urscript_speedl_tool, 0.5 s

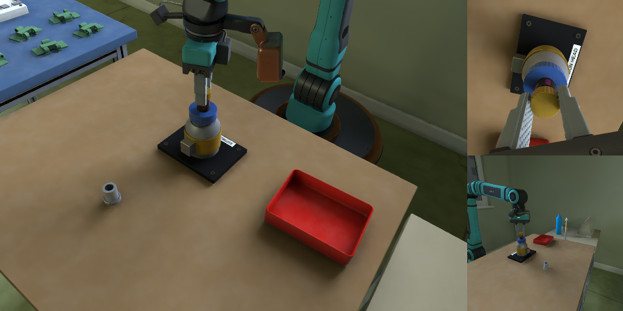R -29 406 555, 0 100 0, 18 0 98, 28. Camera 563, 5 72 69, 100 -7 0

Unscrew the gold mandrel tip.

speedl(in_tool([0.001, -0.001, -0.001, 0.01, -0.01, -1.35]), a=5)
rq_move(255)
